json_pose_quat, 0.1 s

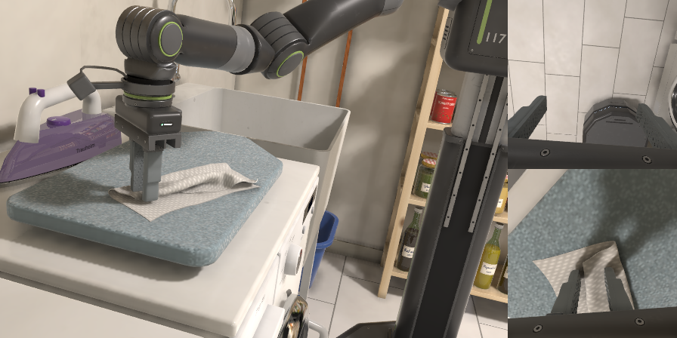R 596 -542 63, 0 0 -100, -61 -80 0, 29. L 641 234 82, 0 0 -100, 0 -100 0, 110. Camera 1178 -245 334, -92 -22 -33, -28 95 11
{"right": {"position": [0.596, -0.542, 0.063], "rotation": [0.002, -0.948, 0.319, 0.001], "gripper": 0.029}, "left": {"position": [0.641, 0.234, 0.082], "rotation": [0.001, -1.000, 0.000, 0.001], "gripper": 0.110}}

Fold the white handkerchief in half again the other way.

{"right": {"position": [0.594, -0.546, 0.062], "rotation": [0.002, -0.949, 0.316, 0.001], "gripper": 0.020}, "left": {"position": [0.641, 0.234, 0.081], "rotation": [0.001, -1.000, 0.000, 0.000]}}
